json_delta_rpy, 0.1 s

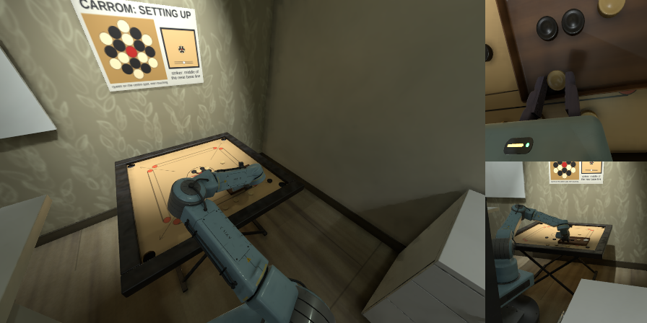R 642 -76 522, 58 14 -80, 23 -97 0, 30. Base. Camera 22 152 1128, 77 -30 -56, -36 -93 0

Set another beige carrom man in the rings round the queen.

{"arm": {"position": {"x": 1.2, "y": 0.8, "z": 4.0}, "grip": 0.33}}
